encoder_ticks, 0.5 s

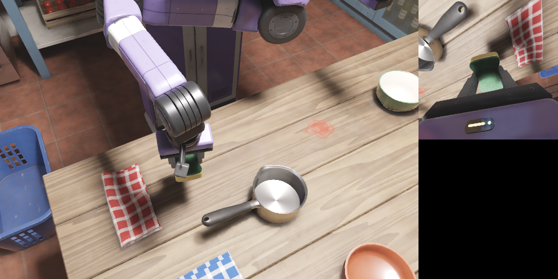R joints 111 101 -89 117 107 -100 21, 488 -348 152, -25 8 -97, -27 -96 -1, 51. Torso joints 285. Camera 914 -504 823, -54 28 -80, 46 89 0
3310,3199,1041,3375,3260,909,2292,51,285

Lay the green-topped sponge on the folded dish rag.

3317,3202,964,3160,3160,931,1919,50,284
